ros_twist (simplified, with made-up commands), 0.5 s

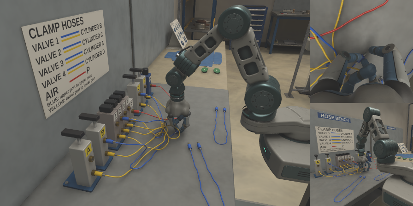R 515 -32 23, -6 -8 -99, -85 53 1, 5, tips 0 -12 157, 41 0 158, 0 12 158, 23 0 99. Base. Camera 407 831 606, 22 -86 -46, -97 -24 -1

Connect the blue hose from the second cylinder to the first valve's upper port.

twist: {linear: {x: -0.084, y: -0.022, z: 0.001}, angular: {x: 0.00, y: -0.01, z: -1.04}}
gripper: {position: 0.002}
thumb: {thumb_x: 0.000, thumb_y: 0.000, thumb_z: 0.000}
index: {index_x: 0.000, index_y: 0.000, index_z: 0.000}
middle: {middle_x: 0.000, middle_y: 0.002, middle_z: 0.001}
ring: {ring_x: 0.000, ring_y: 0.000, ring_z: 0.000}
cmd_vel: {linear: {x: 0.000, y: 0.000}, angular: {z: 0.000}}
